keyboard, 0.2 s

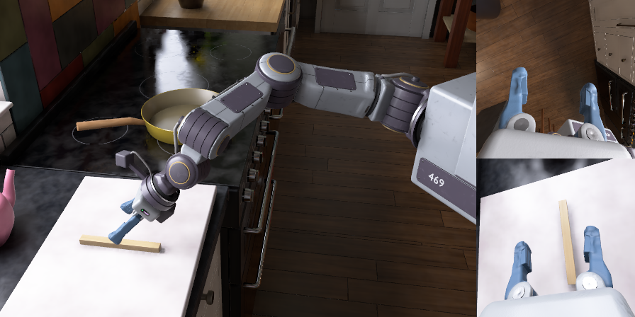R -215 637 748, -72 69 3, 7 2 100, 72. L 398 434 274, -14 99 0, -70 -10 71, 72. Base. Camera 733, 0 55 83, 100 0 0

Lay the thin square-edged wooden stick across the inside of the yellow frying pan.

R> f1 w3 e1
